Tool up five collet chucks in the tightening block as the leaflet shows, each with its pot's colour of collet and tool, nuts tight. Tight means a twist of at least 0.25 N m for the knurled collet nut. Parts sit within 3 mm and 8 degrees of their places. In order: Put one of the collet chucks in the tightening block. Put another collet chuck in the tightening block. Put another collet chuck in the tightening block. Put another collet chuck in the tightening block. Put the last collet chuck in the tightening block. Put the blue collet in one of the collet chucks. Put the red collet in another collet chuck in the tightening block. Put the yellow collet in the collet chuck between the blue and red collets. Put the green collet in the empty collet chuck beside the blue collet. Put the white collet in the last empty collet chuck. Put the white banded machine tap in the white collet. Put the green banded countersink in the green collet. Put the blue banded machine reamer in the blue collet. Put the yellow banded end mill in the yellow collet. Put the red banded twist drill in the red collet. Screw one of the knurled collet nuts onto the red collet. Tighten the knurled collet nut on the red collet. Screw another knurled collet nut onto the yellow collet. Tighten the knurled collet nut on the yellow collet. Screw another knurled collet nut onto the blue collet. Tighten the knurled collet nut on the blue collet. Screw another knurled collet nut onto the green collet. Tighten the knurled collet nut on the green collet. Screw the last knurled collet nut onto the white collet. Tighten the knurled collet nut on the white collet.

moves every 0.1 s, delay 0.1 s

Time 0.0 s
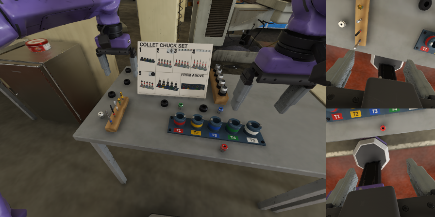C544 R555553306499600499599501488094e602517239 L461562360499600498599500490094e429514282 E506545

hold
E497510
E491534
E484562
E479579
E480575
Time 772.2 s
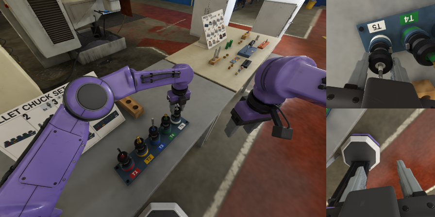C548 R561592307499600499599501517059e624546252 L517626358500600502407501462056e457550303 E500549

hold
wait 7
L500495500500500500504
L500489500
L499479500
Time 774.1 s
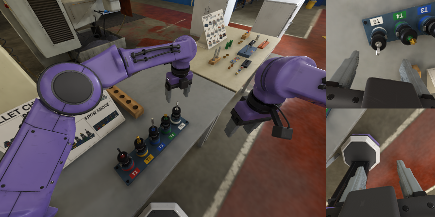C548 R561592307499600499599501517059e623546252 L514600356500600502409501459082e455540299 E500549

L451472478500486500500e450464483
L449476476499485500500e449467480
L449477476499485500505
L451479477499485500500
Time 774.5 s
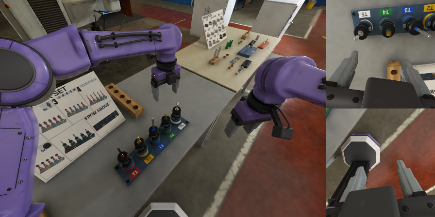C548 R561592307499600499599501517059e624546252 L500591350500600502415501447087e441528295 E500549

L454480478499486500500
L457483480499488500500
L462484482499489501503
L468487485499491501500
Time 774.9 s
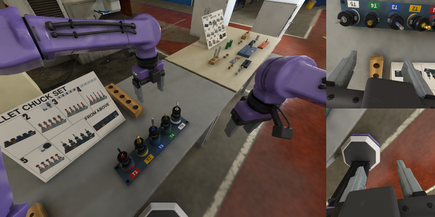C548 R561592307499600499599501517059e624546252 L486585344500600502424501435090e427521287 E500549

L474489488499492501500
L480492491500494500500
L485494493500495500500
hold
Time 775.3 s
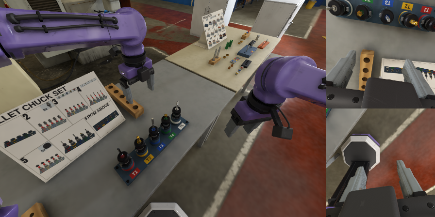C548 R561592307499600499599501517059e624546252 L478582341499600502430501429089e420517281 E500549

hold
hold
hold
hold
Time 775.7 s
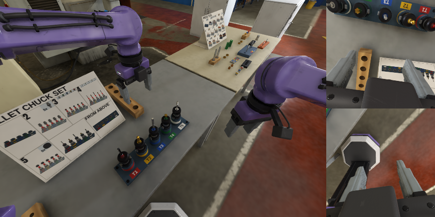C548 R561592307499600499599501517059e624546252 L476581340499600502431501428089e418517280 E500549

hold
hold
hold
hold
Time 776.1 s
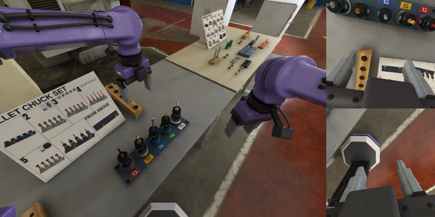C548 R561592307499600499599501517059e624546252 L476581340499600502431501428089e418517280 E500549

hold
hold
hold
hold
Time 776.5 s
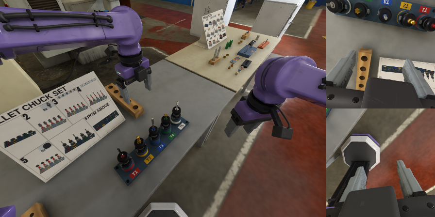C548 R561592307499600499599501517059e624546252 L476581340499600502431501428089e418517280 E500549

done
